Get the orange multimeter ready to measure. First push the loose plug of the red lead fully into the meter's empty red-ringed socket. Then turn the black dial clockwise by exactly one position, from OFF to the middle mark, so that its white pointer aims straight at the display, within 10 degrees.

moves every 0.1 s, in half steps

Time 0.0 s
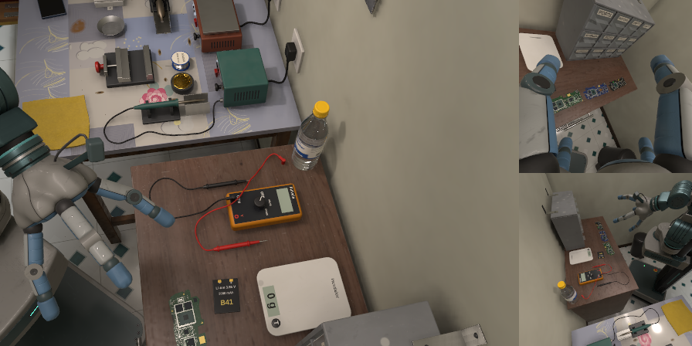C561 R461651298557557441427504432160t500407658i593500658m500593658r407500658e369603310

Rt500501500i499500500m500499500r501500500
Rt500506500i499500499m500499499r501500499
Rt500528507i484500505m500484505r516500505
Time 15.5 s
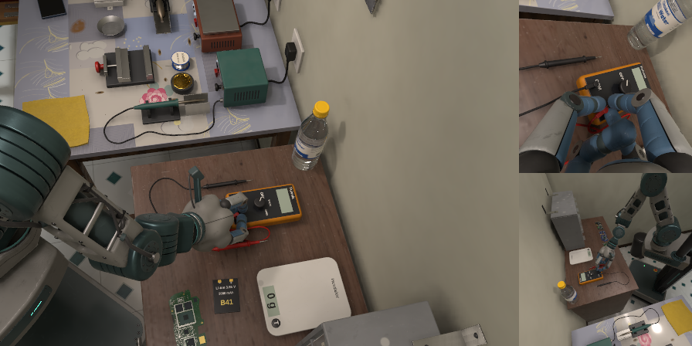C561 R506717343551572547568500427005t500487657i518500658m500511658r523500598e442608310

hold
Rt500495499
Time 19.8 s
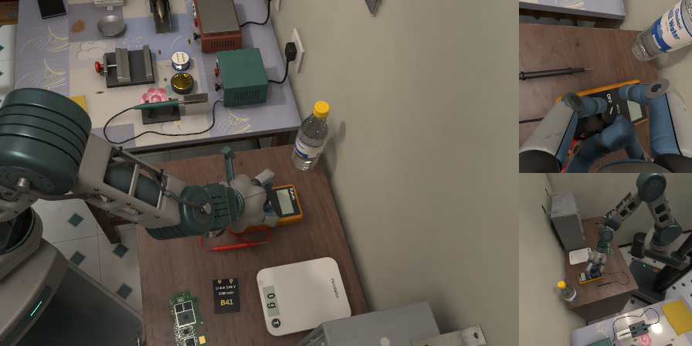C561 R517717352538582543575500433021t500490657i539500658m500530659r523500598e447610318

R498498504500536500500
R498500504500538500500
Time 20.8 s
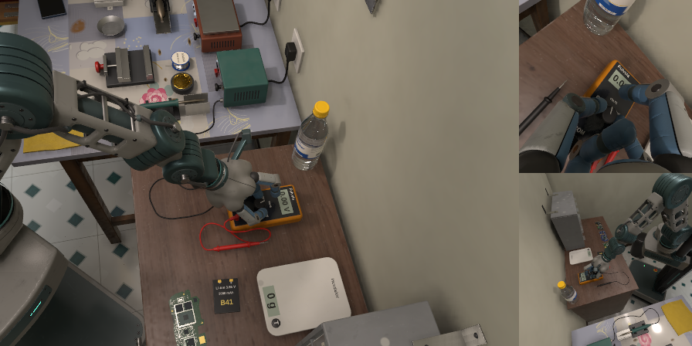C561 R517717353556582511519500402021t500490657i539500658m500530659r523500598e435609336

R501500504500536500500
R501500504499536499500
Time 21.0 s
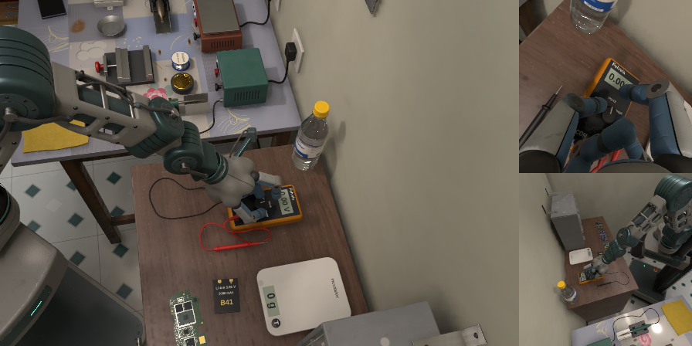C561 R518717353557582504505501400021t500490657i539500658m500530659r523500598e434610340

R501500504499538499500
R501500504500532500500
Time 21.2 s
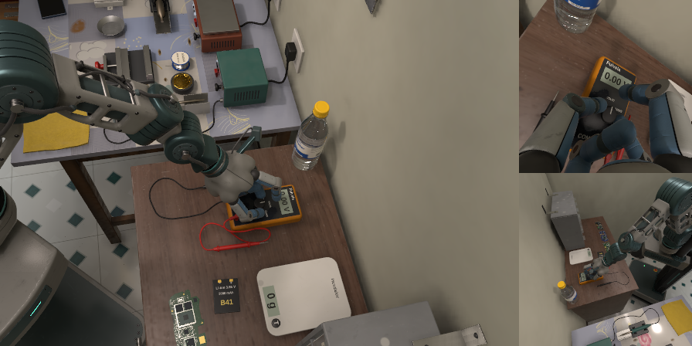C561 R518717354557582494489500401021t500490657i539500658m500530659r523500598e433612344

hold
hold
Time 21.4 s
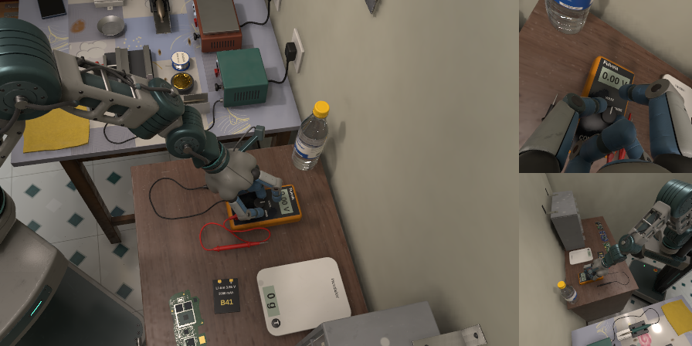C561 R518717354557582492485501401021t500490657i539500658m500530659r523500598e433612346

hold
Rt500496500m500503500
hold
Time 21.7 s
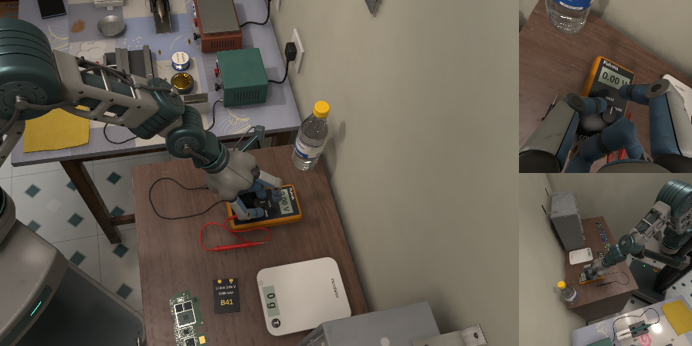C561 R518717354557582492485500401022t500489657i539500658m500530659r523500598e433612346

hold
Rt500496500m500503500
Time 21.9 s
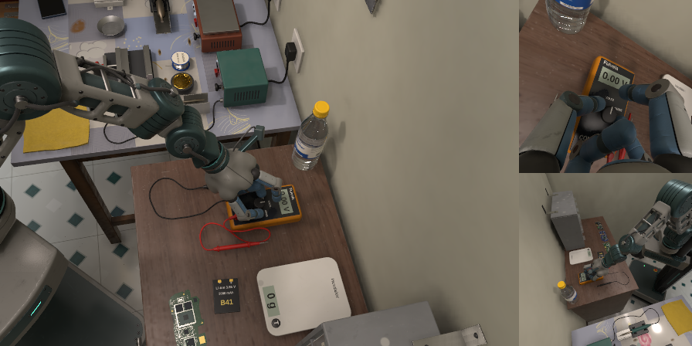C561 R518717354557582492485500401027t500486657i539500658m500532659r523500598e433612346

R500500500500502500500t500496500
Rm500503500
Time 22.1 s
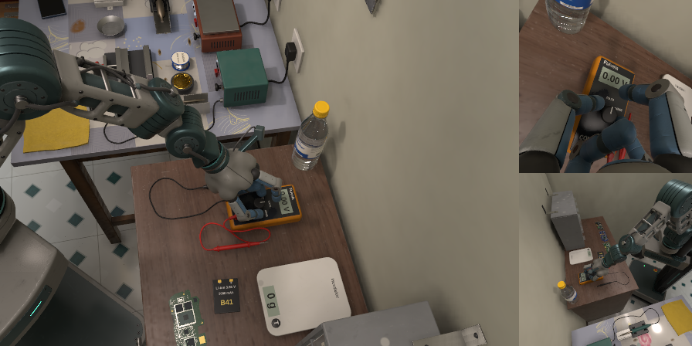C561 R518717354557582491484500401031t500484657i539500658m500534659r523500598e433613346

Rt500496500m500503499
R499498499
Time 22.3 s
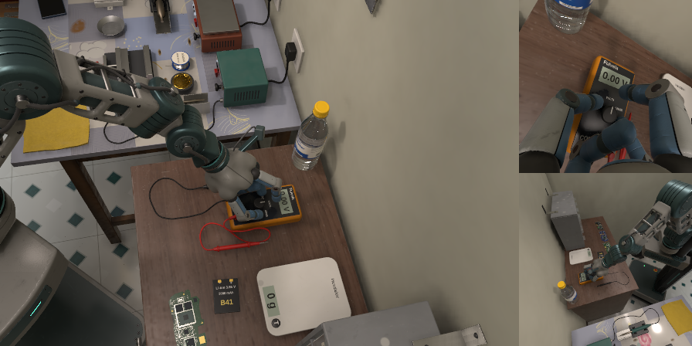C561 R518717354557582491484500401033t500482657i539500658m500535659r523500598e433613346

Rm500503499
Rm500501499
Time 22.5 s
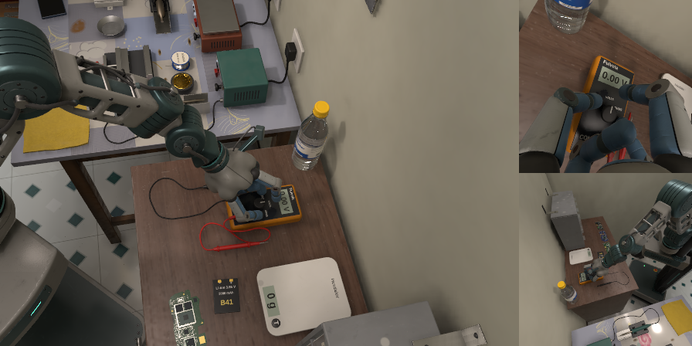C561 R518717354557582491484500401038t500480657i539500658m500537658r523500598e433612346

R500500500
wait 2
R493458501
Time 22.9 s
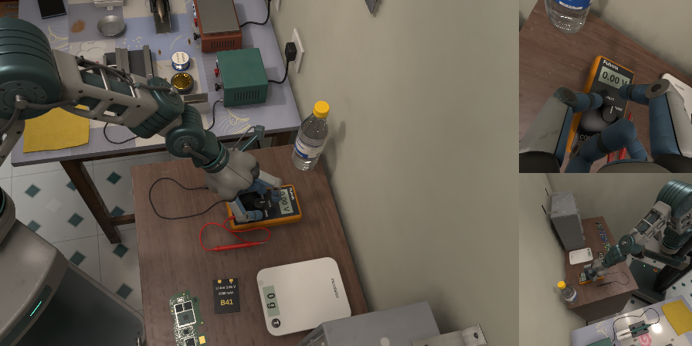C561 R518717354557582491484500401038t500480657i539500658m500537658r523500598e433612346

R481416503
R466396504e421458485
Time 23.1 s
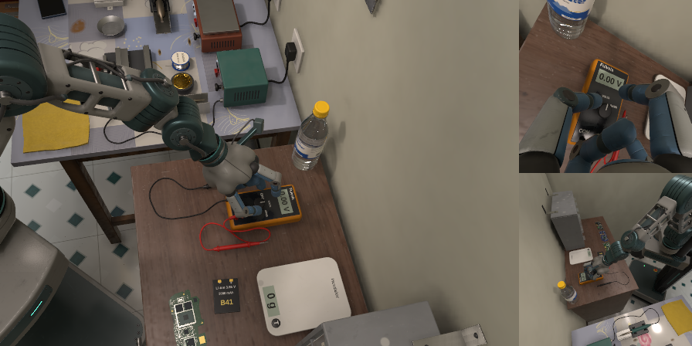C561 R516709354557582491484501401038t500480657i539500658m500537658r523500598e428608344

R459402505
R454412507
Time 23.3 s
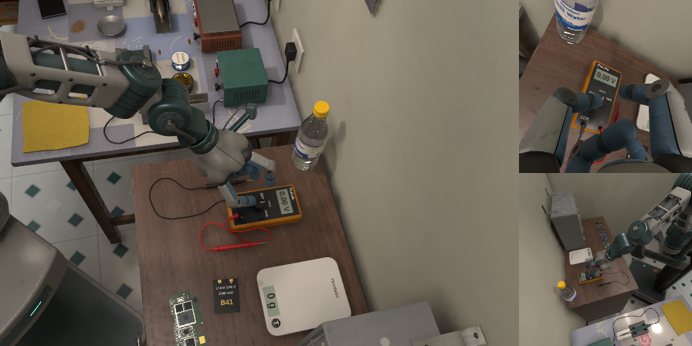C561 R512698355557582492484501401038t500480657i539500658m500537658r523500598e419604343

R457428504499500501500
R472458502
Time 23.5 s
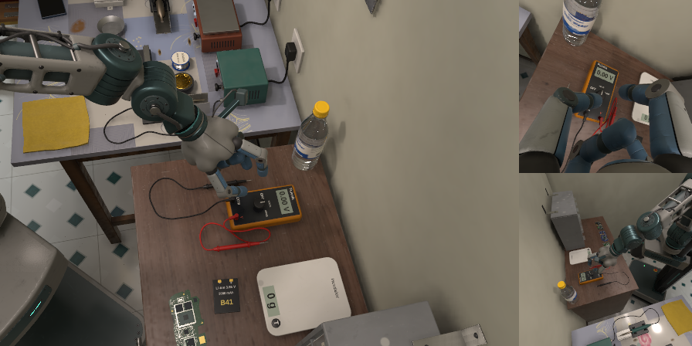C561 R507691355557582492485501401038t500480657i539500658m500537658r523500598e412601341

hold
R500498500
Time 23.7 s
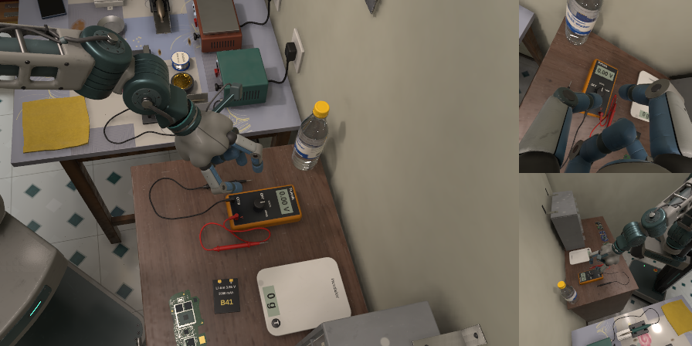C561 R506689356557582491485500401038t500480657i539500658m500537658r523500598e410601341

hold
hold
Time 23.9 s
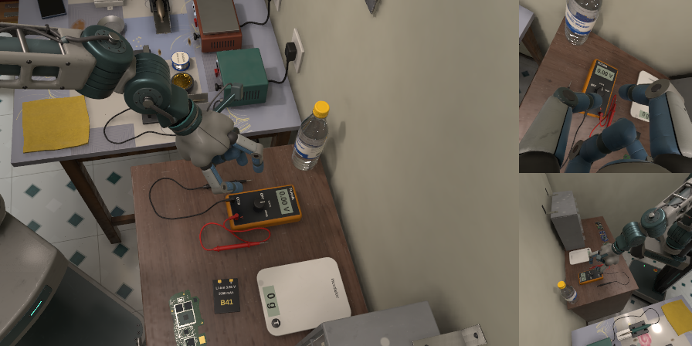C561 R506689356557582491484500401038t500480657i539500658m500537658r523500598e410601341

hold
hold
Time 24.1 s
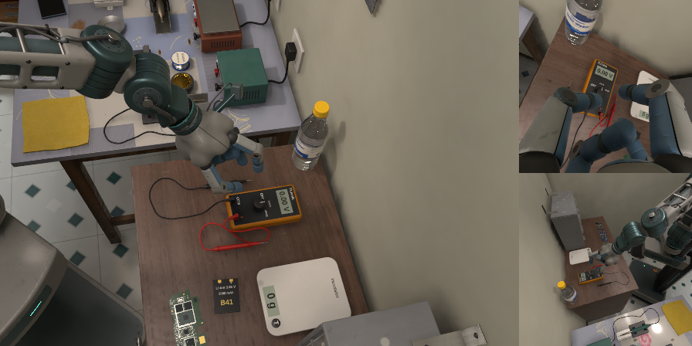C561 R506689356557582491484500401038t500480657i539500658m500537658r523500598e410601341

hold
R500500500
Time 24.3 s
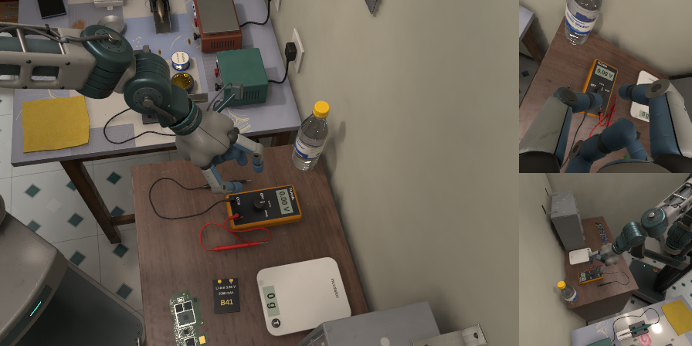C561 R506689356557582491484500401038t500480657i539500658m500537658r523500598e410601341

hold
hold
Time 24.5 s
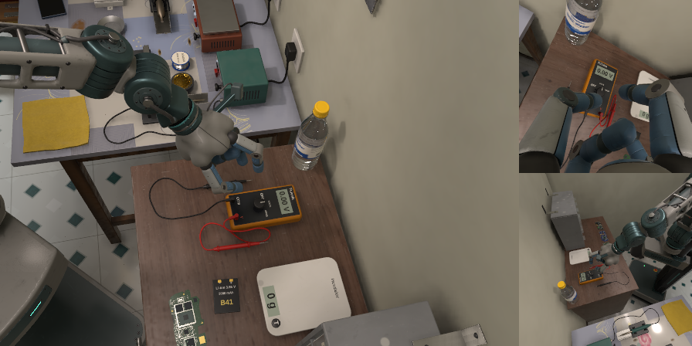C561 R506689356556582491484500401038t500480657i539500658m500537658r523500598e410601341

hold
hold
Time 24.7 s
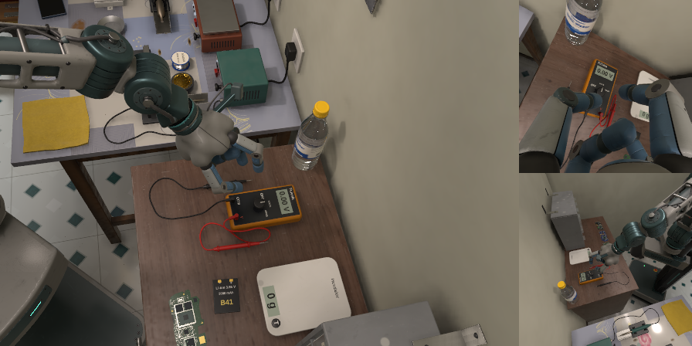C561 R506689356557582491484500401038t500480657i539500658m500537658r523500598e410601341

done
